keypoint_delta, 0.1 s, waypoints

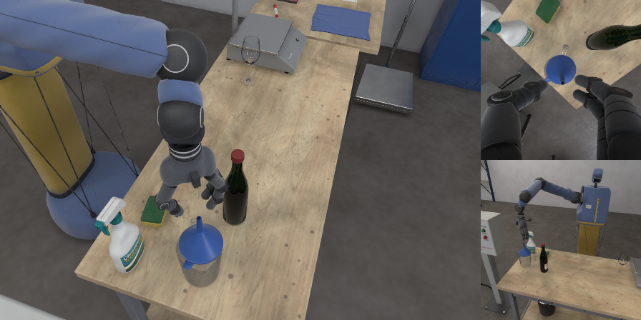R -76 677 461, 2 100 2, 90 -3 44, 49, tips 0 -36 177, 15 35 178, -15 35 178. Camera 999, 3 75 66, 100 -4 0

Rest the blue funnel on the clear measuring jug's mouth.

R481460520491500497506500504t500497500i500503500m500503500
